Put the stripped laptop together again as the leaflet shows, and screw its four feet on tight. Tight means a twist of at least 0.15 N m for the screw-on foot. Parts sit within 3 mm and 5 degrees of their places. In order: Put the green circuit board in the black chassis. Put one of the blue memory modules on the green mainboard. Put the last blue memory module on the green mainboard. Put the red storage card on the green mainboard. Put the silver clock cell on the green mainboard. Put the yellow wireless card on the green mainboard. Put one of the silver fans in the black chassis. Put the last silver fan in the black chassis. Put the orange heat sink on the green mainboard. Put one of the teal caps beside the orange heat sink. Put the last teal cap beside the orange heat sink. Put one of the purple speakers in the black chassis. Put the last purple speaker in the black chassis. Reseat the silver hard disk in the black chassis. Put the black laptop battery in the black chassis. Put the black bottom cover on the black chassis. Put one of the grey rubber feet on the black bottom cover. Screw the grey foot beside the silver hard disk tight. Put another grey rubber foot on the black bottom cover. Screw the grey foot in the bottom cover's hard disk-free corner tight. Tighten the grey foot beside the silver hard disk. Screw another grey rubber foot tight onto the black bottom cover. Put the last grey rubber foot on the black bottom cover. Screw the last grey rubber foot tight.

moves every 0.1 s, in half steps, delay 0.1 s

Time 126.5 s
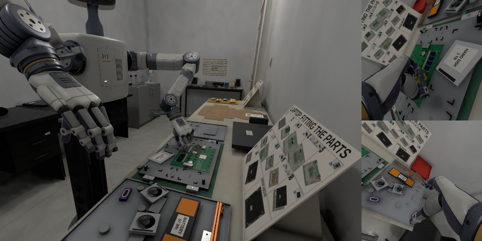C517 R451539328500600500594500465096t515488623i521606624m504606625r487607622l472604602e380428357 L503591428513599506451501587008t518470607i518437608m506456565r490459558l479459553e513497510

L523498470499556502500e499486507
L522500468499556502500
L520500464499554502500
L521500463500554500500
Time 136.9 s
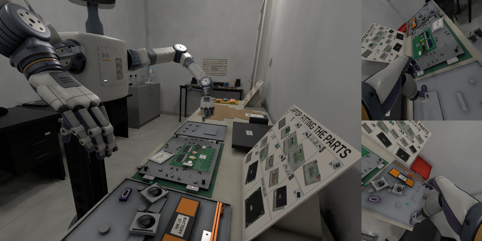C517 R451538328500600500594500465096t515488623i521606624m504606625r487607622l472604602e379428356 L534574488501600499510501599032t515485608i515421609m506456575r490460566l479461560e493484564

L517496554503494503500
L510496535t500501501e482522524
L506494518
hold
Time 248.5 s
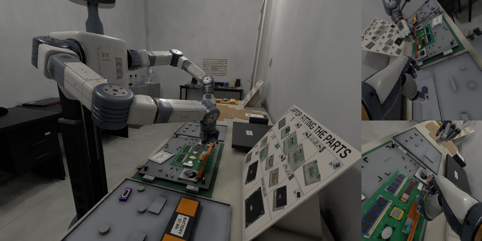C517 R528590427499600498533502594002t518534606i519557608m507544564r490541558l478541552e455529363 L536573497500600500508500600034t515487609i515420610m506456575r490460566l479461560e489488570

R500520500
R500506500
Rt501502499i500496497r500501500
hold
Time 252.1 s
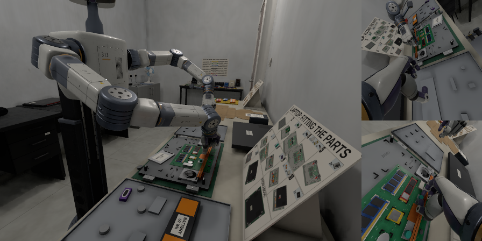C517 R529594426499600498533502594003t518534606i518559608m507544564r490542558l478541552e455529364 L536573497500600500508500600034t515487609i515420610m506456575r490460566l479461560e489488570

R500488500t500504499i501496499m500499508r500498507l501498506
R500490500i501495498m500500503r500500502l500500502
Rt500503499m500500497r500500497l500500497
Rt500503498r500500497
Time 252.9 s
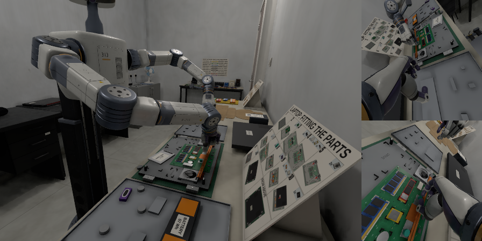C517 R529592426499600498533502594000t518535606i519558608m507543566r490541559l479540553e455528363 L536573497500600500508500600034t515487609i515420610m506456575r490460566l479461560e489488570

R500504500m500501498r499501498l500501499
R500504500
R500504500
R500504500
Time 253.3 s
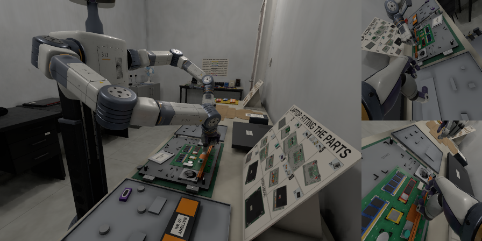C517 R529593426499600498533502594000t518536606i519558608m507544564r490542557l478541552e455529364 L536573497500600500508500600034t515487609i515420610m506456575r490460566l479461560e489488570

R500504500
R500506500
Rt500503499
R500506500
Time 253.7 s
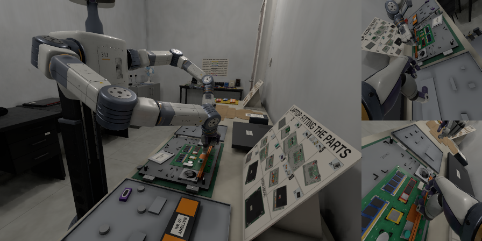C517 R529593426499600498533502594000t518536606i519558608m507544564r490542557l478541552e455529364 L536573497500600500508500600034t515487609i515420610m506456575r490460566l479461560e489488570

R498506499
R497508500
Rr500501500
R498510499
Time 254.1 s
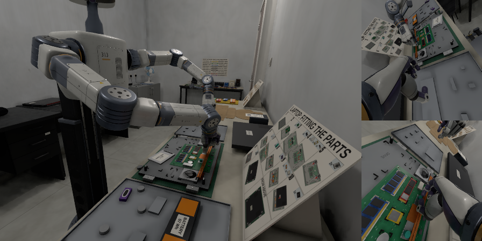C517 R529593426499600498533502594001t517536606i519558607m507544564r490542557l478541552e455529364 L536573497500600500508500600034t515487609i515420610m506456575r490460566l479461560e489488570

R498512499
hold
hold
R497510500
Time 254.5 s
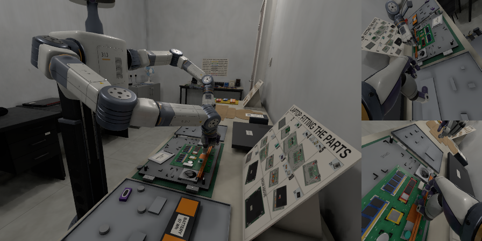C517 R529594426500600498533502594001t517536606i519558607m507544564r490543558l478541552e455529364 L536573497500600500508500600034t515487609i515420610m506456575r490460566l479461560e489488570

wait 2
R497506500t501502500i500498500
R497500500t500500501i500499500
R498496499t500498500i500502500
R498494499t500495501i500505499
Rt500492500i499509500m500500502r500500502l500500502
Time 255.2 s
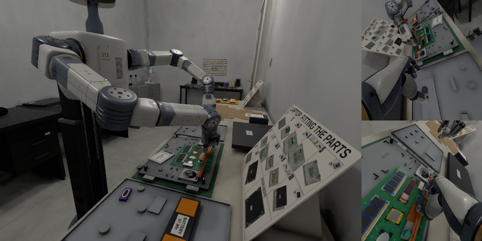C517 R529593426499600498533502594003t517534606i518560607m507544564r490543558l478541552e454529364 L536573497500600500508500600034t515487609i515420610m506456575r490460566l479461560e489488570

R500496500t500493500m500499506r500500503l500500503
Rm500499507r500498506l501498505
Rt500498500m500500506
R500496500t500497500i500503500m499500504r500500502l501499503
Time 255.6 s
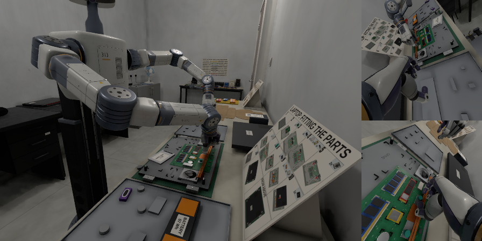C517 R529593426499600498533502594013t517527606i517567608m507543571r490541563l479539557e454529364 L536573497500600500508500600034t515487609i515420610m506456575r490460566l479461560e489488570

R494480495500508500500t500497500r500500502l500500502
R483466486500516500500t500497500
R466468466500526500500i499501500m500500501
R449482449500532500500r500499501e445478422
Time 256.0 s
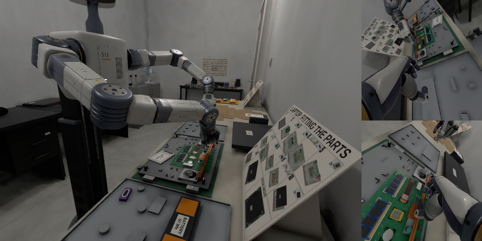C517 R525587423499600498543502590018t517524606i517570608m506543574r490541565l479539559e451526356 L536573497500600500508500600034t515487609i515420610m506456575r490460566l479461560e489488570

R437490439500536500500
R431496439500536500500
R430500441500536500500
R431500439502536501500
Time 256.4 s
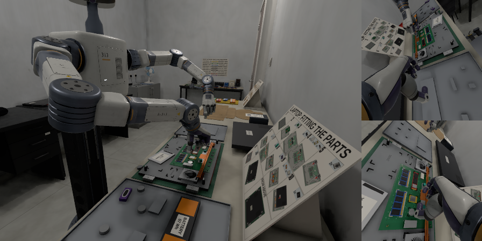C517 R511586410499600498565502576018t517523606i517570608m506543574r490540566l479539559e435523340 L536573497500600500508500600034t515487609i515420610m506456575r490460566l479461560e489488570

R434498436502536501500
R435500434500536500500
R432500435500538500500
R430500438500538500500
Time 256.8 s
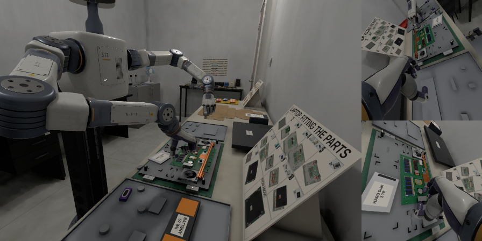C517 R497586396499600499583501555018t517523606i517570608m506543574r490540566l479539559e416522329 L536573497500600500508500600034t515487609i515420610m506456575r490460566l479461560e489488570

R431500439500536500500
R433500440500536500500
R434500439500536500500
R432500437500536500500
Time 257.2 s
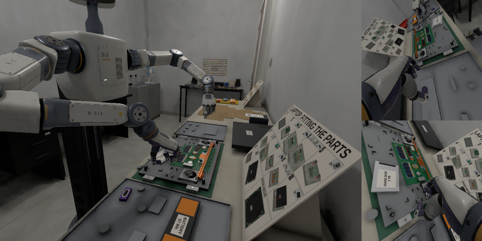C517 R483586383500600499595500531018t517523606i517570608m506543574r490540566l479539559e397519324 L536573497500600500508500600034t515487609i515420610m506456575r490460566l479461560e489488570

R432500437500536500500
R433500440500536500500
R433508440500534500500
R434520442500532500500
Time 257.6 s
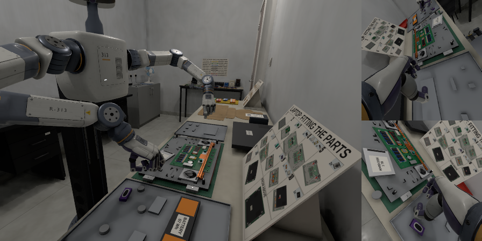C517 R468586370500600500600500506018t517523606i517570608m506543574r490540566l479539559e379512323 L536573497500600500508500600034t515487609i515420610m506456575r490460566l479461560e489488570

R445532451500526500500
R457540461500520500500
R469538469500514503500
R478526479500508503500
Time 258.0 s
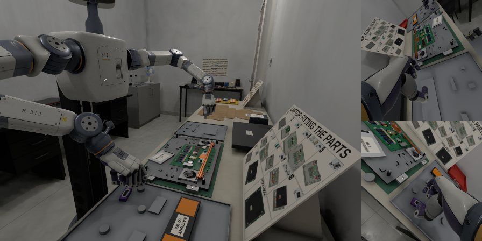C517 R459593361500600500599500490018t517523606i517570608m506543574r490540566l479539559e371508323 L536573497500600500508500600034t515487609i515420610m506456575r490460566l479461560e489488570

R489514488500504500500
hold
hold
hold
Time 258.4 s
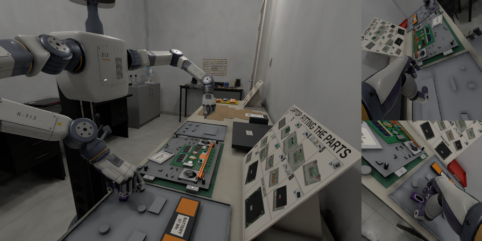C517 R457595359500600500599500488018t517523606i517570608m506543574r490540566l479539559e370508324 L536573497500600500508500600034t515487609i515420610m506456575r490460566l479461560e489488570

hold
R500502503502500504500
R500504506502500507500i500499500
R500506506t500501500
R502510501500500503500
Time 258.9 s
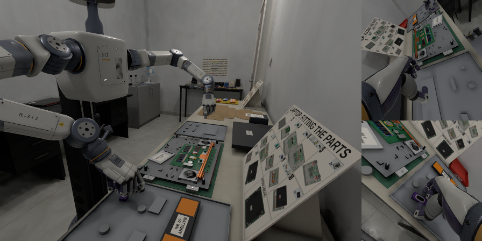C517 R457596360497600501599503488018t517523606i517570608m506543574r490540566l479539559e371509323 L536573497500600500508500600034t515487609i515420610m506456575r490460566l479461560e489488570

hold
hold
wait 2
R500504500
R500506500
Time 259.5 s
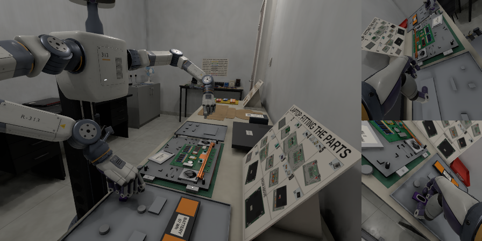C517 R457597360496600501599504488017t517524606i517570608m506543574r490540566l479539559e371510323 L536573497500600500508500600034t515487609i515420610m506456575r490460566l479461560e489488570

R500506500
R500506500
hold
R497504500
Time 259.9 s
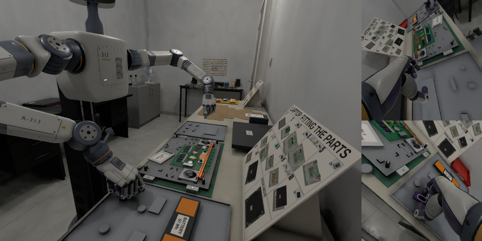C517 R457598360496600501599504488017t517524606i517570608m506543574r490540566l479539559e372510324 L536573497500600500508500600034t515487609i515420610m506456575r490460566l479461560e489488570

hold
R500502500
R502502501
hold
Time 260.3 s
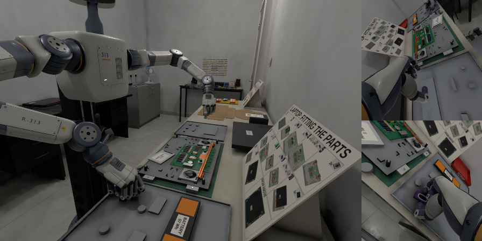C517 R457599360496600501599504488017t517524606i517570608m506543574r490540566l479539559e372510324 L536573497500600500508500600034t515487609i515420610m506456575r490460566l479461560e489488570

R500500500
hold
Rt500504500i500495500
hold
Rt500504500i501495500
